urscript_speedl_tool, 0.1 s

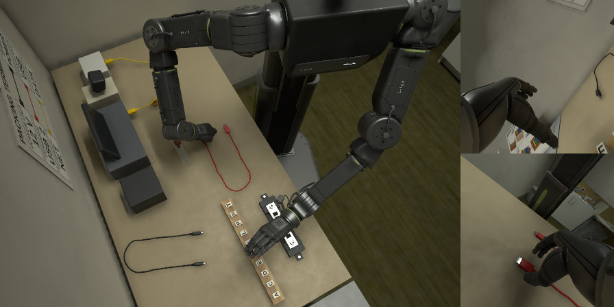R -92 1166 611, -4 99 10, 91 0 42, 37, tips 13 14 105, 20 64 106, 5 64 105, -8 34 55, -18 32 50. L 89 1059 182, -46 62 -63, 64 73 25, 81, tips 13 10 103, 18 -89 104, 3 -90 105, -11 -90 102, -24 -88 86. Base. Camera 1198, 1 91 42, 100 -1 0

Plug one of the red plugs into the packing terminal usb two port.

speedl(in_tool([-0.007, -0.006, 0.041, 0.00, 0.00, 0.00]), a=5) # right
rq_move(137) # right
set_thumb([0.000, 0.000, 0.000]) # right
set_index([0.000, 0.000, 0.000]) # right
set_middle([0.000, 0.000, 0.000]) # right
set_ring([0.000, 0.000, 0.000]) # right
set_little([0.000, 0.000, 0.000]) # right
speedl(in_tool([0.000, 0.000, 0.000, 0.00, 0.00, 0.00]), a=5) # left
rq_move(0) # left
set_thumb([0.000, 0.000, 0.000]) # left
set_index([0.000, 0.000, 0.000]) # left
set_middle([0.000, 0.000, 0.000]) # left
set_ring([0.000, 0.000, 0.000]) # left
set_little([0.000, 0.000, 0.000]) # left
set_base([0.000, 0.000, 0.00])
